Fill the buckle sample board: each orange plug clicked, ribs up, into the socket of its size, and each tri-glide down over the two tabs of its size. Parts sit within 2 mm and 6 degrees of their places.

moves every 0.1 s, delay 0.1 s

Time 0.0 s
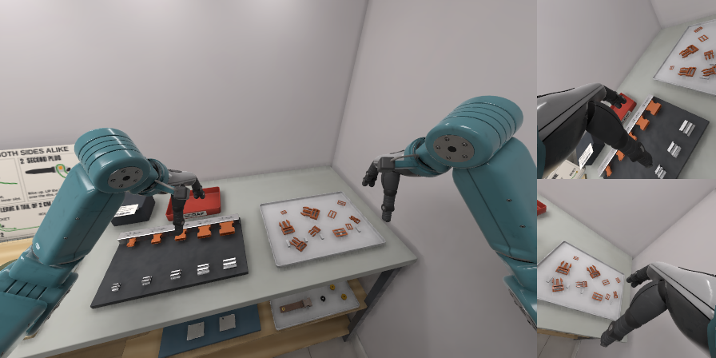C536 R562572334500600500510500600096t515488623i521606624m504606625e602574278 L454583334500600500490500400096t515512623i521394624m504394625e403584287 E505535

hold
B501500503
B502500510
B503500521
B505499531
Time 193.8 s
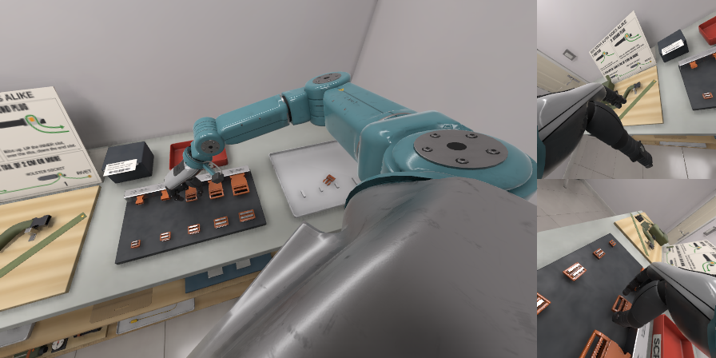C551 R439618329499600504403500474025t514519625i515573626m507544567e531553349 L385574255500600500575500434096t515512623i521394624m504394625e393575187 E451552

R504485498t501501500m500499505
R506486497m500499504
R504491498
hold
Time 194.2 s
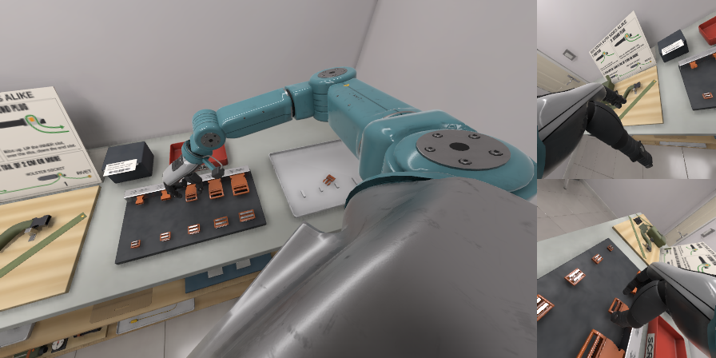C551 R441612328499600504403500474024t515519625i515574626m507543573e533551350 L385574255500600500575500434096t515512623i521394624m504394625e393575187 E451552

hold
R500500500
R501500500t501504500i500496500
R504499500500498500500t501506500i500494500
R508498501500495500500t500502500i500498500
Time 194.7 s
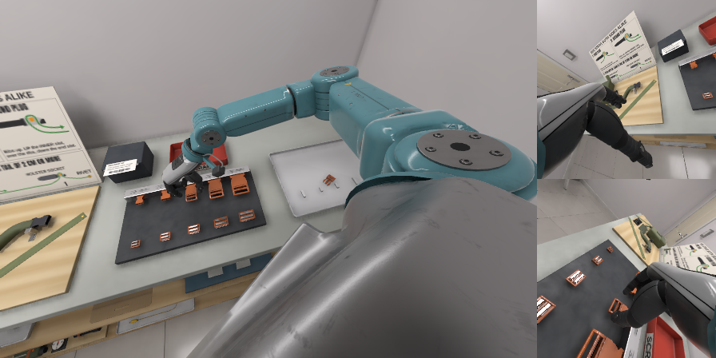C551 R441612328499600504404500474021t515521625i515572626m507543574e534551350 L385574255500600500575500434096t515512623i521394624m504394625e393575187 E451552

R515496503500491500500t500509498i500491498m500500499
R520495504500488500500t500502500i500499500m500500501
R524495504499486499500t500501500i500499500
R527495503499485499500
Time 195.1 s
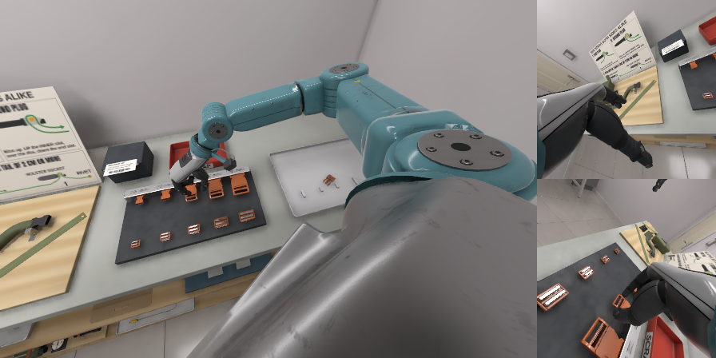C551 R448610330498600504408500460013t515527624i515566625m507543574e541549350 L385574255500600500575500434096t515512623i521394624m504394625e393575187 E451552

R527495504499484499500e519493500
R526496505499484499500
R527497507500484499500
R529497507500484499500
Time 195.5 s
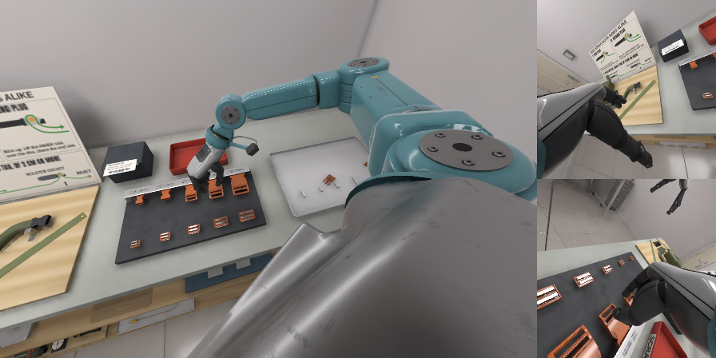C551 R460608331498600502420500440015t515526624i515568626m507543574e549547350 L385574255500600500575500434096t515512623i521394624m504394625e393575187 E451552

R529497506499484499500
R528499505499484499500
R528499506500484499500
R529498507500484499500
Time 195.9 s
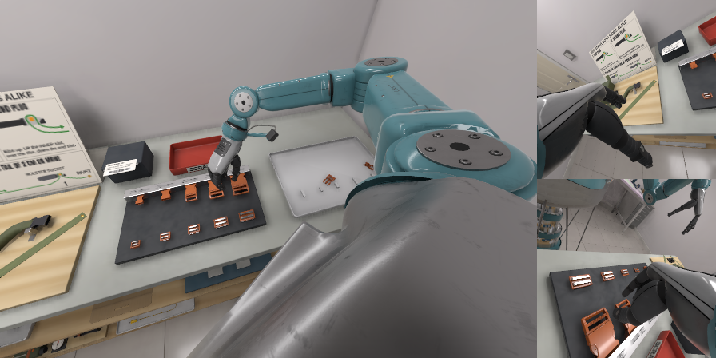C551 R472607334498600501437500422015t515526624i515568626m507543574e556546349 L385574255500600500575500434096t515512623i521394624m504394625e393575187 E451552

R530499507499484499500
R531500508499484499500
R531501508500484499500
R531500507500484499500
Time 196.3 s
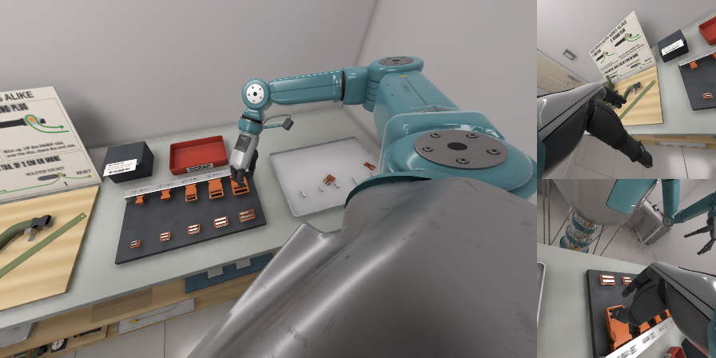C551 R486607337499600500457500410015t515526624i515568626m507543574e562545347 L385574255500600500575500434096t515512623i521394624m504394625e393575187 E451552

R531500508500484499500
R530500509500484499500
R531501508500484499500
R533501507500484499500
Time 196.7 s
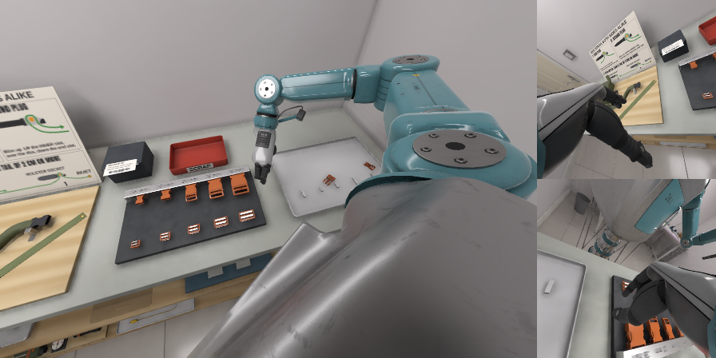C551 R499607340499600500480500402015t515526624i515568626m507543574e567544345 L385574255500600500575500434096t515512623i521394624m504394625e393575187 E451552

R535501508500484499500
R536501509500484500500
R536502510500484500500
R537503510500484499500
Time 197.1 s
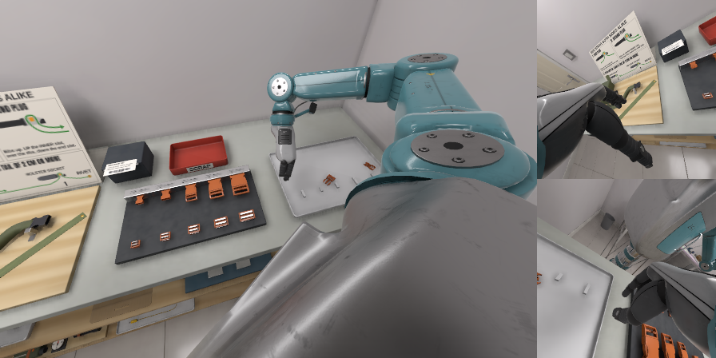C551 R514607344499600500504500400015t515526624i515568626m507543574e573542342 L385574255500600500575500434096t515512623i521394624m504394625e393575187 E451552

R537505510500484499500
R537506510500484499500
R536507509500484500500
R534508509500484500500
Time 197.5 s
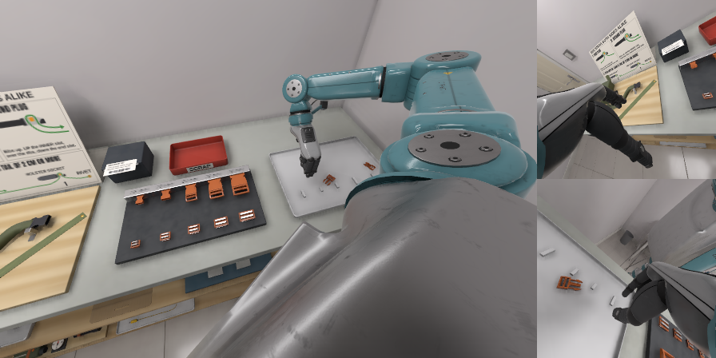C551 R531609348500600499528499404015t515526624i515568626m507543574e579540339 L385574255500600500575500434096t515512623i521394624m504394625e393575187 E451552

R532509509501484499500
R529510509501484499500
R526511509500484500500
R524512508500484500500
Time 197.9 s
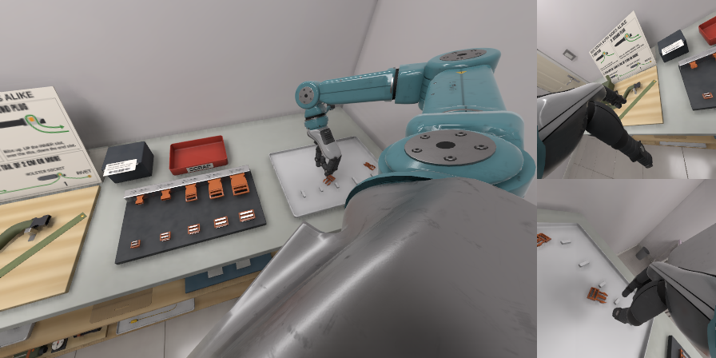C551 R544613352500600500550500414015t515526624i515568626m507543574e583539337 L385574255500600500575500434096t515512623i521394624m504394625e393575187 E451552

R518514506500485500500
R513516504500487499500
R508517503501490499500
R505515502501494500500
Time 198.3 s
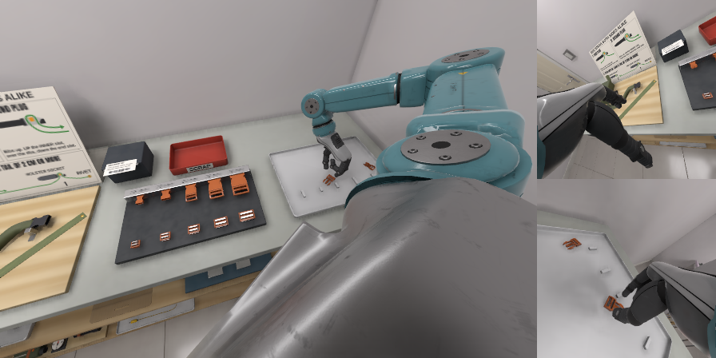C551 R552620354500600499567499426015t515526624i515568626m507543574e583540337 L385574255500600500575500434096t515512623i521394624m504394625e393575187 E451552

R503509500500497500500
hold
hold
hold
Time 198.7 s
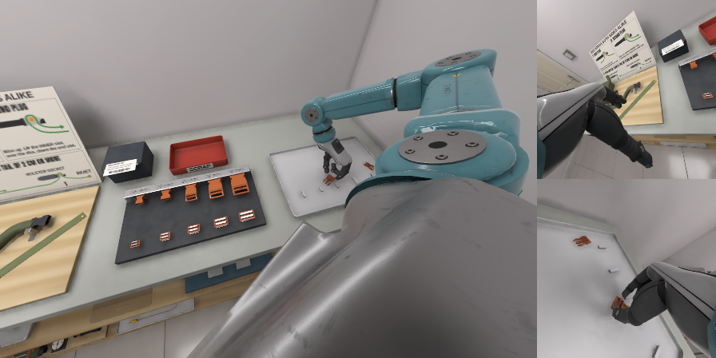C551 R552623355500600499570499429015t515526624i515568626m507543574e582540337 L385574255500600500575500434096t515512623i521394624m504394625e393575187 E451552

R501500499
R501502499
R501504499
R501505500
R501505501
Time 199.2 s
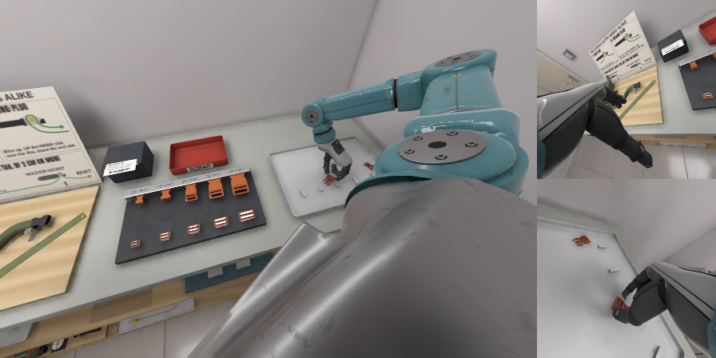C551 R553624354500600500570499429015t515526624i515568626m507543574e582540337 L385574255500600500575500434096t515512623i521394624m504394625e393575187 E451552

R500504500
R500503499
R500502499
R500501500
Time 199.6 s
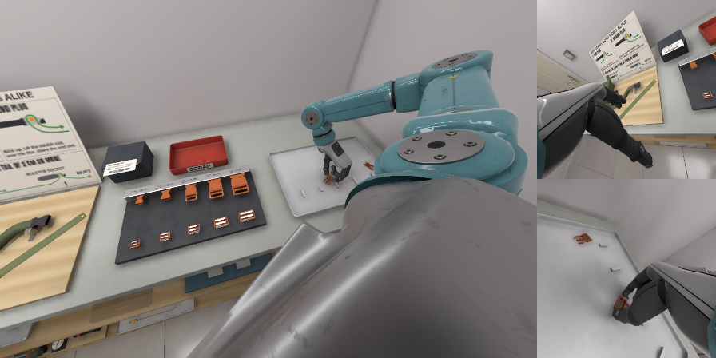C551 R553626354500600500570499429015t515526624i515568626m507543574e582541337 L385574255500600500575500434096t515512623i521394624m504394625e393575187 E451552

hold
hold
hold
R500502500i499501500
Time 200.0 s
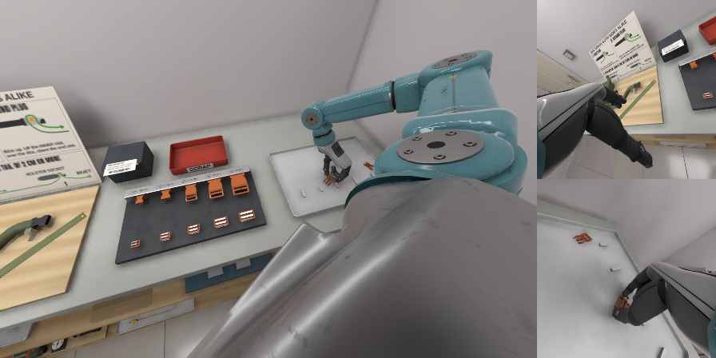C551 R553626354500600500570499429015t515526624i515568625m507543574e582541337 L385574255500600500575500434096t515512623i521394624m504394625e393575187 E451552

hold
R500503500
hold
hold
Rt500505500i500495500
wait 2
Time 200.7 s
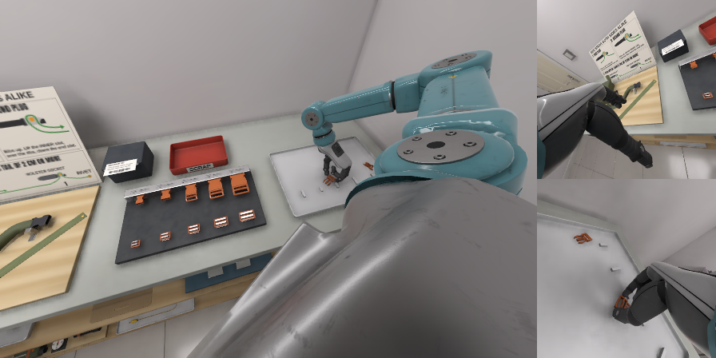C551 R553626354501600500570499429013t515527624i515567626m507543574e582541337 L385574255500600500575500434096t515512623i521394624m504394625e393575187 E451552

R500503500t500502499
Rt500507498i501492498m500501498
Rt501512497i502487496m500500497
Rt501513497i502486496m500500497
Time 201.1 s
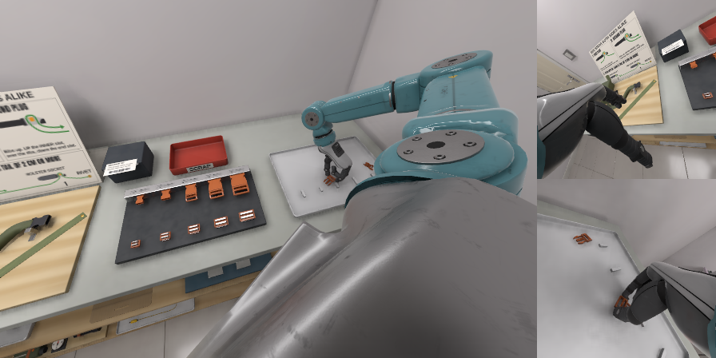C551 R554626354501600499570499429011t515528624i515566626m507544573e582541337 L385574255500600500575500434096t515512623i521394624m504394625e393575187 E451552

Ri502486496m500500497
Rm500500497
R500502500m500500497
R500501500m500500497
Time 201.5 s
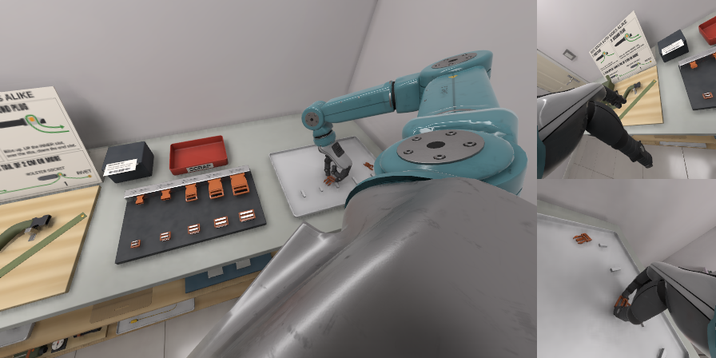C551 R554626354501600500570499429010t515529624i515565625m507544570e582541337 L385574255500600500575500434096t515512623i521394624m504394625e393575187 E451552

hold
Rm500500497
hold
Rm500500497
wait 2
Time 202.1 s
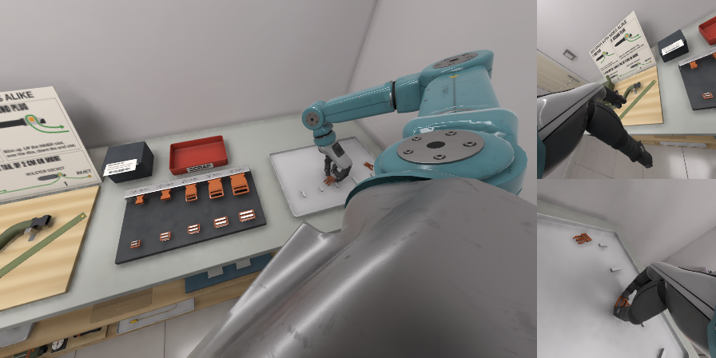C551 R553626354500600500570499429010t515529624i515565625m507544565e582541337 L385574255500600500575500434096t515512623i521394624m504394625e393575187 E451552

R500500500m500501498
R500499500
R500497500
R500495500
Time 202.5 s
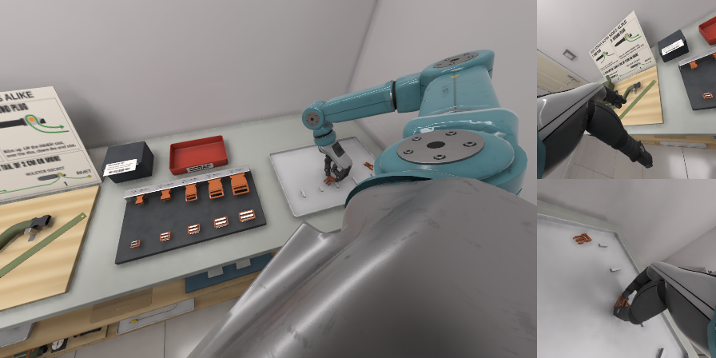C551 R553625354500600500570500429006t515532624i516561624m507545563e582540337 L385574255500600500575500434096t515512623i521394624m504394625e393575187 E451552

R500495500t501511497
R500493500
R500492500
R500492500t503512497i501491498
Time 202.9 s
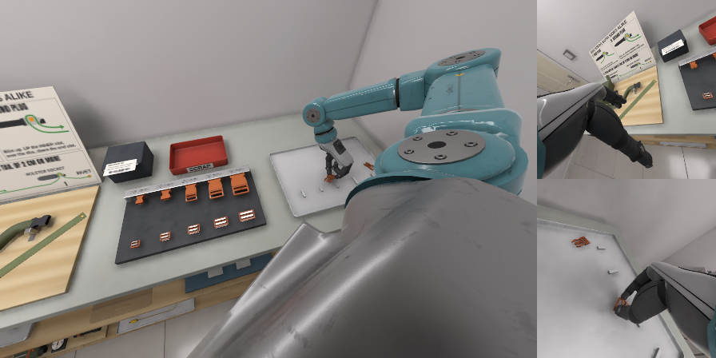C551 R553622354500600500570500429005t514532624i516559624m507545563e583539336 L385574255500600500575500434096t515512623i521394624m504394625e393575187 E451552

R500495500
hold
Rt503513496
hold
hold
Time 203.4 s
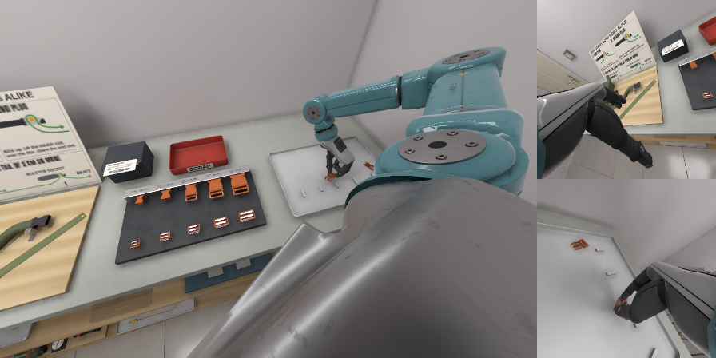C551 R553621354500600500570500429005t514532624i516560625m507545562e584539336 L385574255500600500575500434096t515512623i521394624m504394625e393575187 E451552

R499500500500502500500
R498500499500505500500
R496500498500508500500
R496500496500510500500
R495499496500513500500
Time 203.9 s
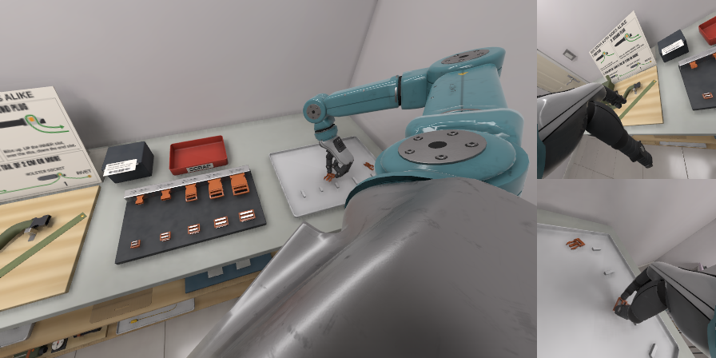C551 R552621353500600500564500423005t514532624i516560625m507545562e583539336 L385574255500600500575500434096t515512623i521394624m504394625e393575187 E451552

R495499496500514500500
R494499496500515500500
R494499495500515500500
R494500495500515500500t504513496
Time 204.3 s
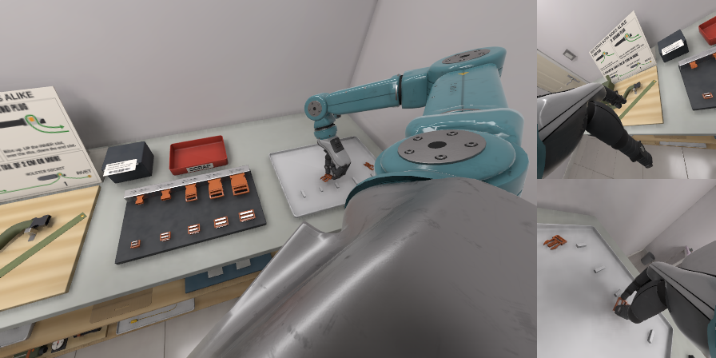C551 R550620352500600500546500411005t514532624i516560625m507545562e584539336 L385574255500600500575500434096t515512623i521394624m504394625e393575187 E451552

R493500495500515501500
R493499495500515501500
R494498495500514500500
R494498495500514500500
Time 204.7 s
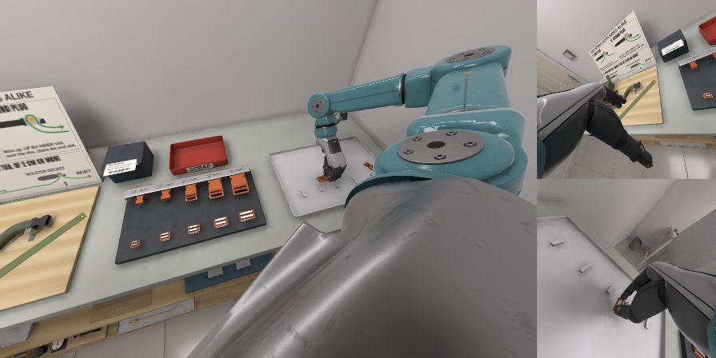C551 R547620349500600500525500403005t515532624i516560625m507545562e585538335 L385574255500600500575500434096t515512623i521394624m504394625e393575187 E451552

R494499496500515500500
R495500496499515500500
R495500495499515500500
R494500495500514501500
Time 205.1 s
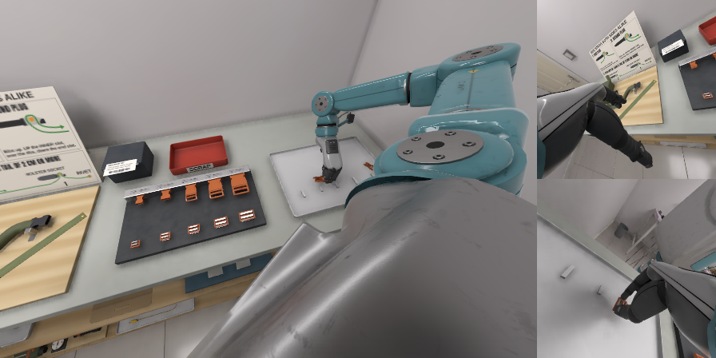C551 R545620347500600499503499400005t515532624i516560625m507545562e587537334 L385574255500600500575500434096t515512623i521394624m504394625e393575187 E451552

R493500495500514501500
R494500495500515500500
R494500494500515500500
R494500493500515500500
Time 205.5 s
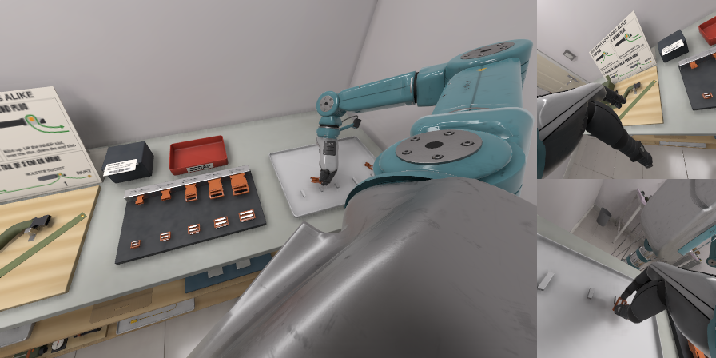C551 R542620345500600500481500402005t515532624i516560625m507545562e589535332 L385574255500600500575500434096t515512623i521394624m504394625e393575187 E451552

R494500493500515500500
R494500494500514500500
R494500495500514500500
R493500494500515501500
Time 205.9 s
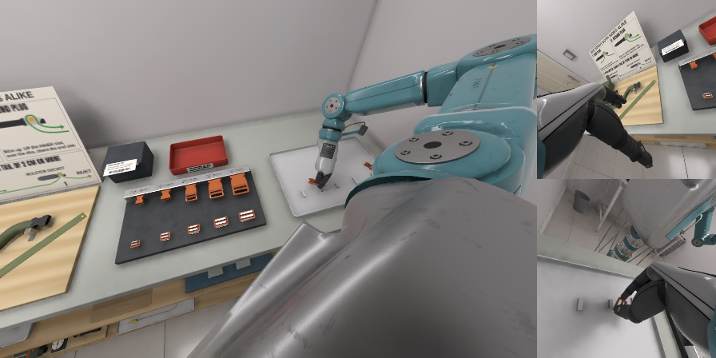C551 R539620342500600500460500408005t515532624i516560625m507545562e591533330 L385574255500600500575500434096t515512623i521394624m504394625e393575187 E451552

R493500494500515501500
R494500494500515500500
R494501494500514500500
R494501494500514500500e507498492
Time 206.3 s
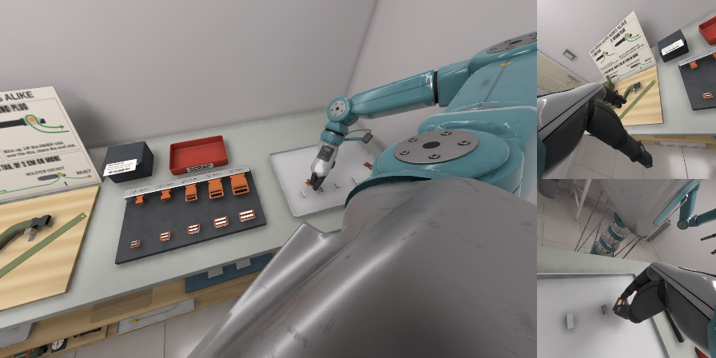C551 R536620340500600500440500420005t515532624i516560625m507545562e593530327 L385574255500600500575500434096t515512623i521394624m504394625e393575187 E451552

R494500494500515500500
R494499495500515501500
R494500494500515501500
R494500495500515500500
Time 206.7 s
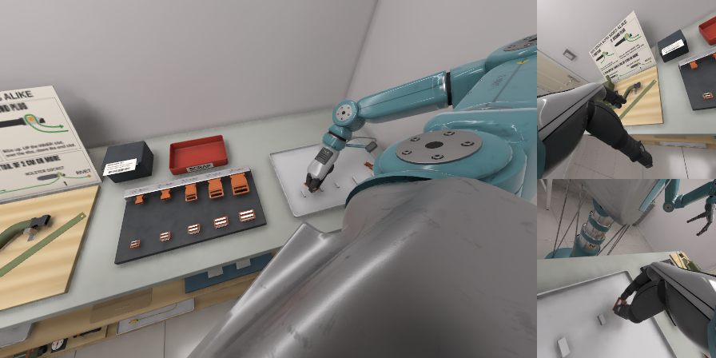C551 R534619337500600500424500435005t515532624i516560625m507545562e596528323 L385573255500600500575500434096t515512623i521394624m504394625e393575187 E451552

R494500495500514500500
R495500495500514500500
R495500494500515500500
R495501495500515500500
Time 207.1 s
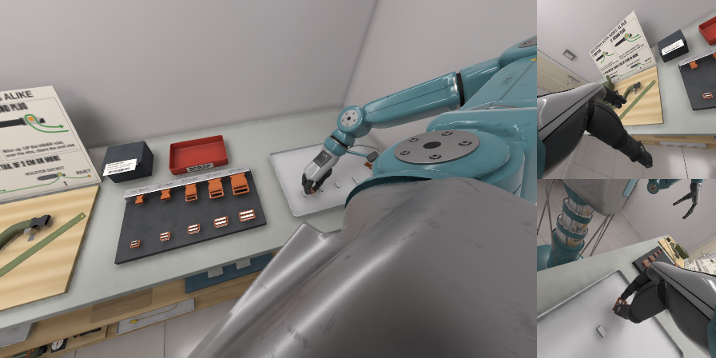C551 R531620335500600500412500453005t515532624i516560625m507545562e598526321 L385573255500600500575500434096t515512623i521394624m504394625e393575187 E451552

R495501496500514501500
R495501497500513501500
R496501497500512500500
R497501497500509500500
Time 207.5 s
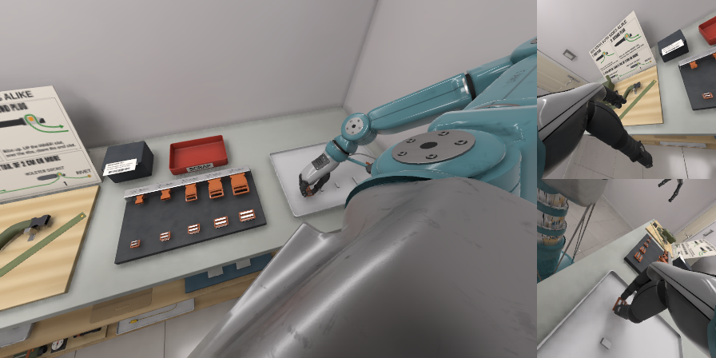C551 R529620333500600500404500473005t515532624i516560625m507545562e598524320 L385573255500600500575500434096t515512623i521394624m504394625e393575187 E451552

R497501498500506500500
hold
hold
hold
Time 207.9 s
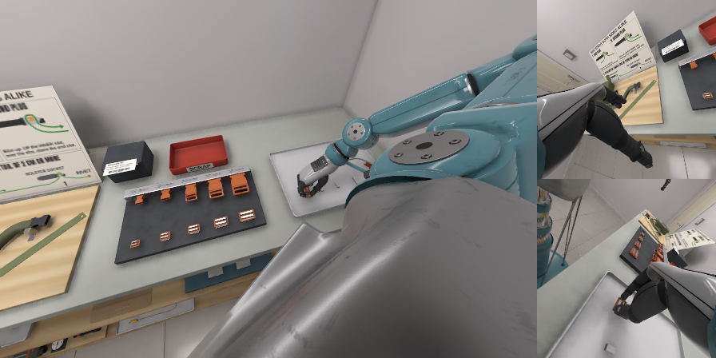C551 R528620333500600500402500480005t515532624i516560625m507545562e598523320 L385573255500600500575500434096t515512623i521394624m504394625e393575187 E451552

R498500500
R497501499
R498503499
R499504500
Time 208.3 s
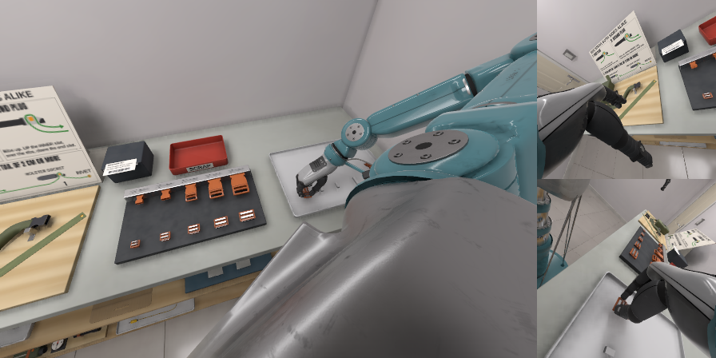C551 R527621332500600500402500480005t515532624i516560625m507545562e598523320 L385573255500600500575500434096t515512623i521394624m504394625e393575187 E451552

R500505500
R500504500
hold
hold
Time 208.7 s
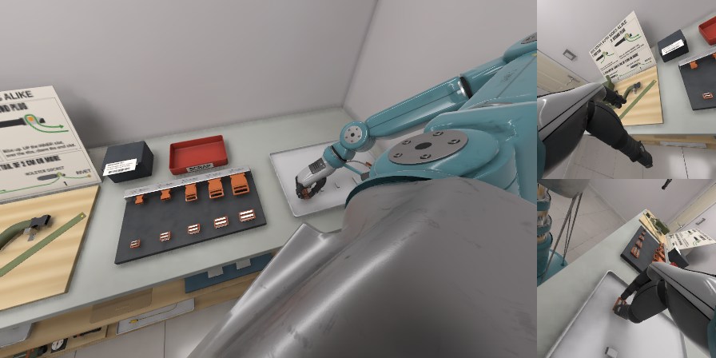C551 R527622333500600500402500480005t515532624i516560625m507545562e597524321 L385573255500600500575500434096t515512623i521394624m504394625e393575187 E451552

hold
R501501500
R502501500
hold
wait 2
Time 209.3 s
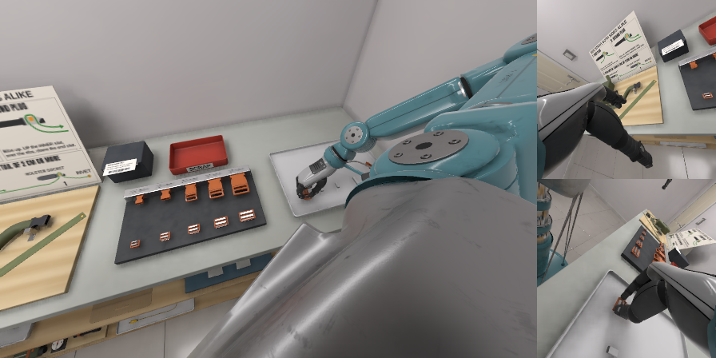C551 R528623333500600500402500480005t515532624i516560625m507545562e597524321 L385573255500600500575500434096t515512623i521394624m504394625e393575187 E451552

Rt502507498i501496499
Rt500499500i500499500
Ri500501500
Rt500498500i500502500
Rt500498500i500503500
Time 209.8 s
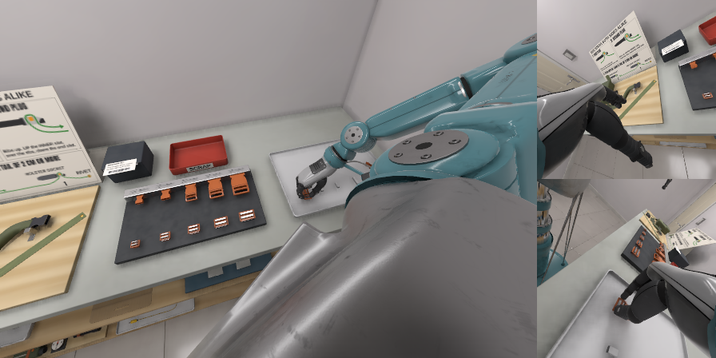C551 R528623333500600500402500480007t515530624i516561625m507545563e597524321 L385573255500600500575500434096t515512623i521394624m504394625e393575187 E451552

Rt500497500i500503500
Rt500495500i499506500m500499505
Rm500499506
Ri499505500m499501507
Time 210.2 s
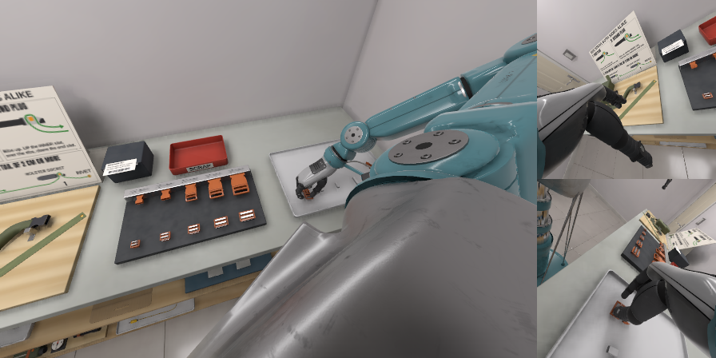C551 R528623333500600500402500480013t515527624i515565625m507544565e597524321 L385573255500600500575500434096t515512623i521394624m504394625e393575187 E451552

Ri500502500m499501504
Rm499501504
Rm500500502
Rm500500502
